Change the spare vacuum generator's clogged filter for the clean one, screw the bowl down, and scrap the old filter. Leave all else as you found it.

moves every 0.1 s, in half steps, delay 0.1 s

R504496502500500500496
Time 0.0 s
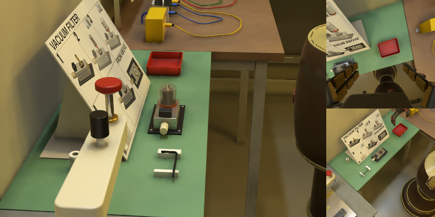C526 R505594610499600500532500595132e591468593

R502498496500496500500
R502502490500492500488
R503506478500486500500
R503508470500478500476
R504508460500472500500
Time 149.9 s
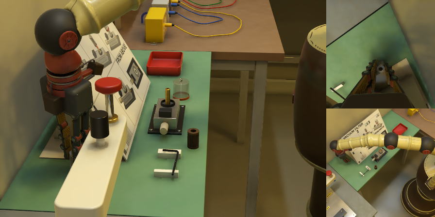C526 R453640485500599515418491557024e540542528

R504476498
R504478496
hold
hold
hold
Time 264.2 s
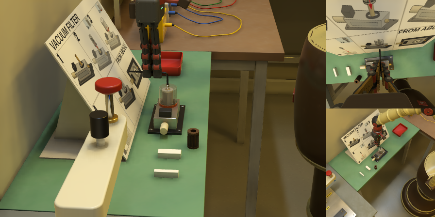C526 R493620547500600495523505597002e570483570

R507498512500542500500
R509498512500540498500
R509498512500540498500
R510496510500540500500
R512496511500540500500
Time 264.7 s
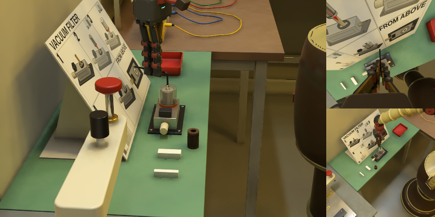C526 R494620550499600495556504583002e572482572

R512496511500540500500
R512496509500536500500
R510496506500530500500
R508496504500522500500
R508496504498516500500
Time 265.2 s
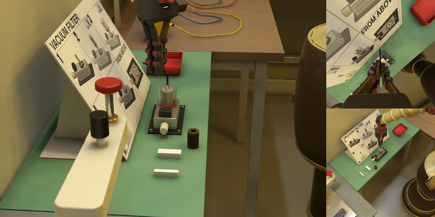C526 R496620552497600496578505562002e574481572

Re486500497
R504496500500504500500
hold
hold
hold
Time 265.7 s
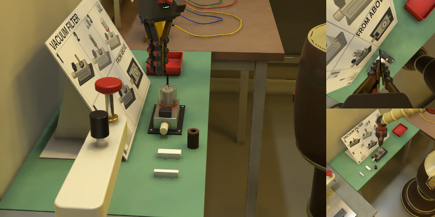C526 R496620553497600497582504557002e574480572

R506496502498514500500
R510496504498530500500
R514496507498540500500
R514496505500538500500
R510496504500526500500
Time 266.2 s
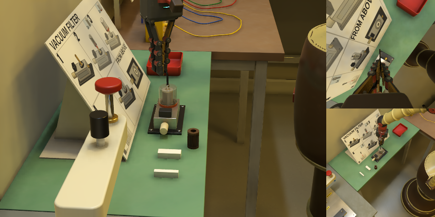C526 R497620553496600497592505540002e575479573

hold
hold
hold
R506496500500512500500
R510496502500524500500
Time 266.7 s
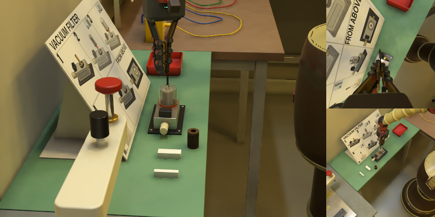C526 R498620554496600497594504532002e575479573

R510496502498522500500
R506496500
hold
hold
R506496500500512502500
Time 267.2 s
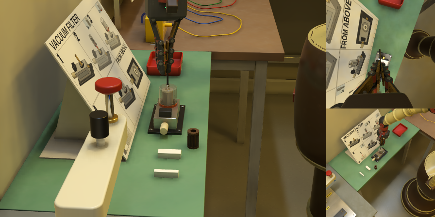C526 R499620554496600497598504521002e576479573

R508496500500522502500
R508496500
R504496500498508500500
hold
hold
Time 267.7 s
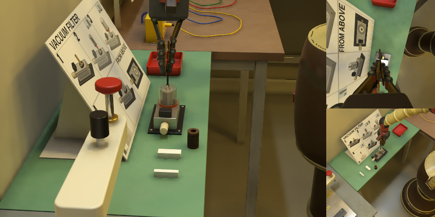C526 R500620554496600498599505511002e577479573

R508496500500514500500
R512496501500528500500
R512496501500524500500
hold
hold
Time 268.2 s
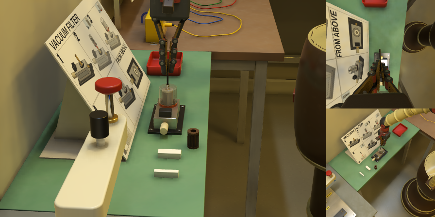C526 R501620554495600499600504497002e578478573

hold
R508496500498516500500
R512496501500530502500
R510496500500524502500
R506496500500510500500
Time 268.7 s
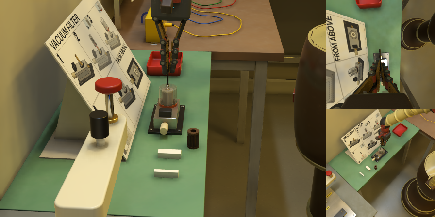C526 R502620554495600499599505485002e579477573

hold
hold
R508496500500516500500
R510496498500528502500
R510496498500524502500
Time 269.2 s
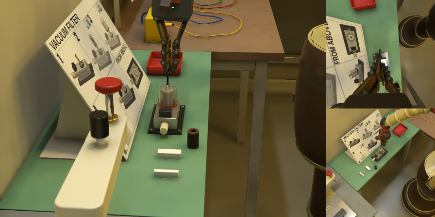C526 R503620554496600500597504477002e579477572

hold
hold
hold
R506496500500516500500
R510496498500528500500
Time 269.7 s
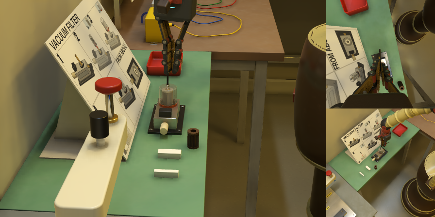C526 R504620554495600500595505469002e580477572

R510496498500524500500
hold
R504496502498502500500
hold
hold
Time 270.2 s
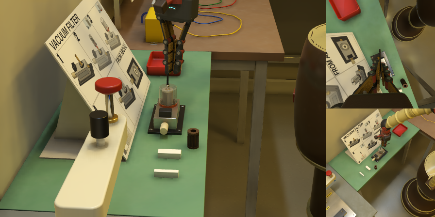C526 R505620553495600500590504457002e580477572

R506496498500516500500
R510496496500530500500
R510496496500526500500
hold
hold
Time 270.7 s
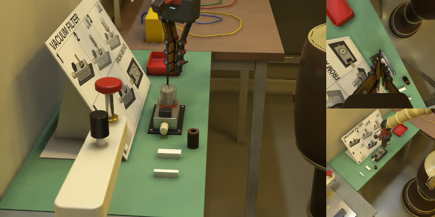C526 R506620553495600501583505445002e581477572

hold
R506496498500516500500
R508496494500530500500
R508496496500526502500
hold
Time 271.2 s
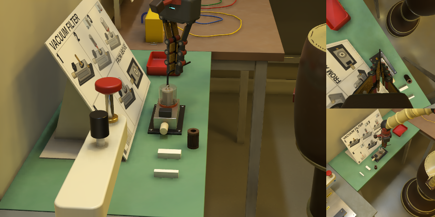C526 R506620552496600502576505435002e581477571

hold
R502496500
hold
R504496498498510500500
R508496496498524500500
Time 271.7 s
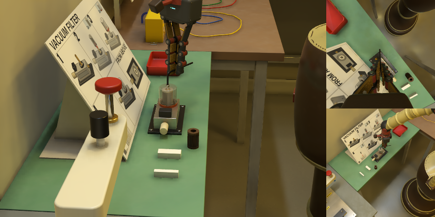C526 R507620552496600502573505432002e581477571

R508496494498528502500
hold
hold
R504496500
R504496500500502500500
hold
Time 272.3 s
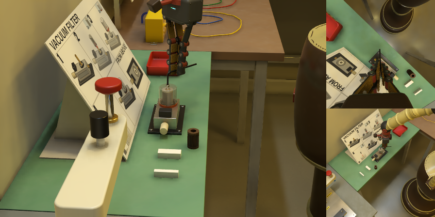C526 R507620551496600502565504424002e582476571

hold
R506496498498510502500
R508496496498520502500
R508496494500524500500
R508496496500520500500
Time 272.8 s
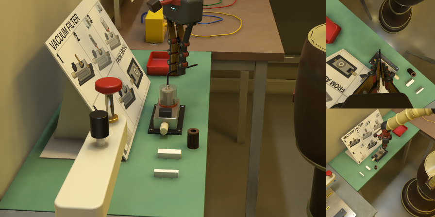C526 R508620551496600503558505419002e582476570

R506496498498514500500
hold
hold
hold
hold
hold
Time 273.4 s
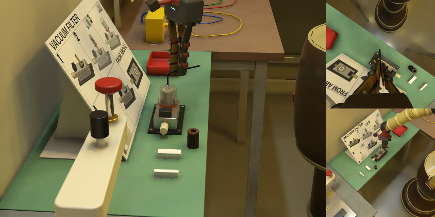C526 R508620550496600503552504415002e582476570

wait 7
R504496502500494500500
R502496504500486500500
R500494506500482502500
R500492506500484502500
R500490506500488500500
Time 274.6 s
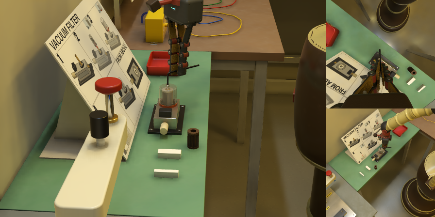C526 R508620551496600502559504419002e583476571

R502488504500492500500
R500486504500490500500
R500480504500486500500
R498474506500478500500
R496472508500474500500
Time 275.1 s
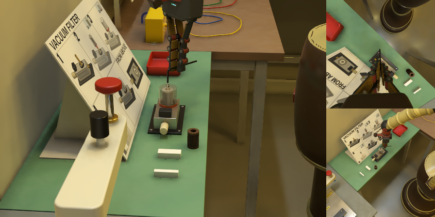C526 R507617551495600502567504426002e584475572

R496476508500472500500
R496480506500476500500
R498486504502484500500
hold
hold
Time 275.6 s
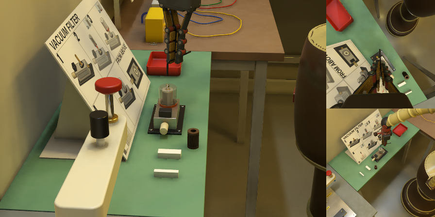C526 R506613553495600502580505440002e585474573

hold
R502496502498496500500
R500498504498490500500
R498498504500482500500
R496500504500474500500
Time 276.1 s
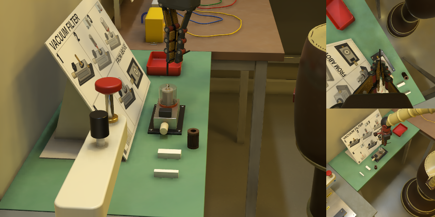C526 R506613553495600501583504444002e585474573

R494500504500468500500
R492500506500462500500
R490500508500460502500
R490500508500460502500
R492502504500460500500
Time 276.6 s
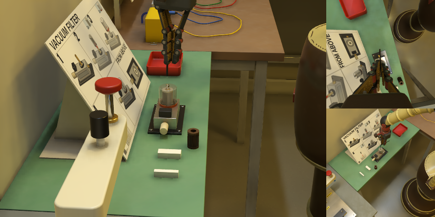C526 R503614554495600500596505471002e583475573

R492500502500460500500
R492500500500460500500
R492500500500460500500
R492502498500460500500
R490502498500460500500
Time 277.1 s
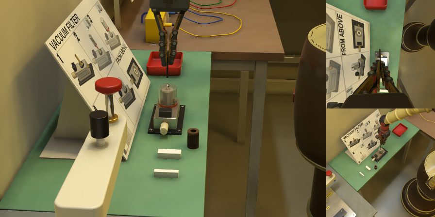C526 R501615554496600498600504506002e580476573

R490500498500460502500
R490500498498460502500
R492500500498460500500
R492500500500460500500
R492500500500460500500
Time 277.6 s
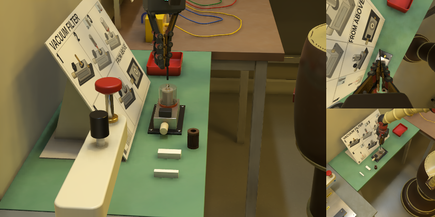C526 R498616553497600496592504540002e577478573

R492500498500460500500
R492500498500460500500
R492500496500460502500
R492502494500460502500
R494500492500460500500
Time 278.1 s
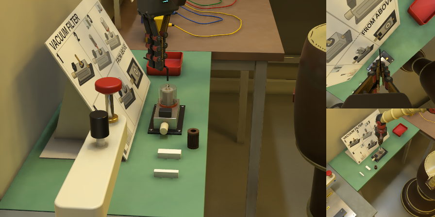C526 R495617552498600496572505569002e574480572

R494498490500460500500
R496498490500460500500
R496500492500462500500
R496502492500466500500
R496500496498478500500
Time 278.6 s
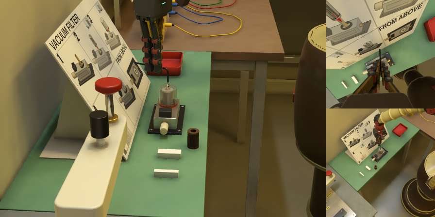C526 R494618549500600496545504589002e571482571

R500500498
R504500502
hold
hold
hold
